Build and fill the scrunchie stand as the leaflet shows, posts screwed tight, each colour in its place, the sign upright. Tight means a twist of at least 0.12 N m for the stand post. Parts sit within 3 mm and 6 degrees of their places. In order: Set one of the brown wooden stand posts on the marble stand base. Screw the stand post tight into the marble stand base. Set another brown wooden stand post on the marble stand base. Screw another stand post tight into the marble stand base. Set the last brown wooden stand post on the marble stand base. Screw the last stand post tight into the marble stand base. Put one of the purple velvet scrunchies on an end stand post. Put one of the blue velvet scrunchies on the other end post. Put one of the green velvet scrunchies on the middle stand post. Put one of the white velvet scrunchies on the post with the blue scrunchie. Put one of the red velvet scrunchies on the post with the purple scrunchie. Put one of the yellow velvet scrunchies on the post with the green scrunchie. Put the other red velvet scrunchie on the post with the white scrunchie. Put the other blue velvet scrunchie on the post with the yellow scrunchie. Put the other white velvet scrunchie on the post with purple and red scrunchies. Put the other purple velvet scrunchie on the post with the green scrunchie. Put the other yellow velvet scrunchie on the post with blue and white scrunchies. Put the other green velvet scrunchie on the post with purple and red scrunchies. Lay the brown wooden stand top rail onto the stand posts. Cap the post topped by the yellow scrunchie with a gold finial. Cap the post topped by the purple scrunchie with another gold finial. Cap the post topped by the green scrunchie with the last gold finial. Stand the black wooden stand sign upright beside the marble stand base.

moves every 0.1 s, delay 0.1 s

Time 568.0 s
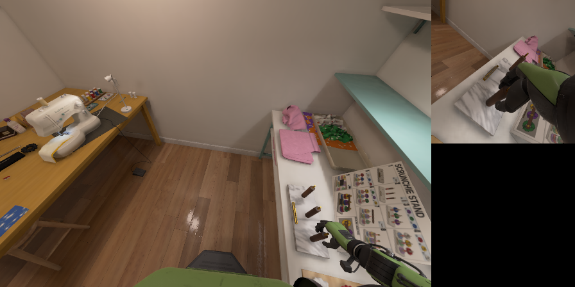C548 R612678277500600501504499600022t515529625i524566625m506566626r490541566e621576205 E505548

R500500500499507500500t500504499i499497499m500497499
R499499501499513500500t501514496i499491498m500491498r500500498
R499499501499517500500t503526491i498485496m499486495r500500497
R499499500500518500500t504529488i498484495m499486494
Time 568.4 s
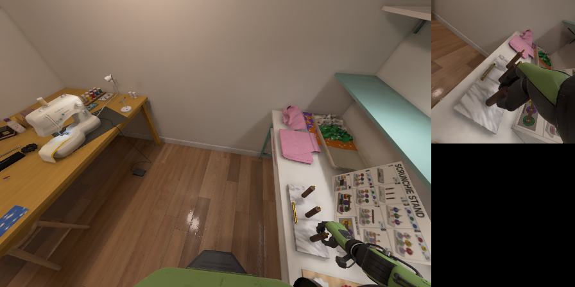C548 R612678278499600500521501598016t514532624i523564625m506562624r490540564e619578204 E505548

R500499500500518500500t504521492i499489496m500491496r500500497
R500499500500519500500t503519493i499489496m500493497r500500497
R499499501500519500500t503515495i498491497m501495498
R499499501500519500500t502512496i498492498m500496498r500500497
